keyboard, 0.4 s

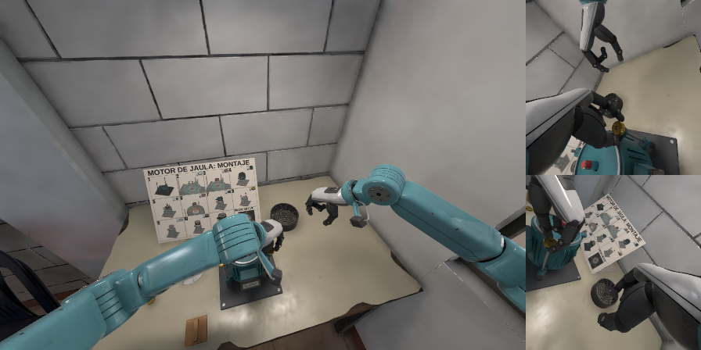R 172 446 341, -1 100 0, -69 0 73, 23, tips 15 20 124, 15 73 126, 6 43 74. L 19 474 251, 0 100 1, -52 0 -85, 2, tips 1 -35 124, 29 -61 125, 7 -44 70. Base. Camera 1432, 0 63 78, 100 0 0

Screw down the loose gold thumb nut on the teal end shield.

R> x1 L> z14 thumb 15 9 0 index -14 -8 0
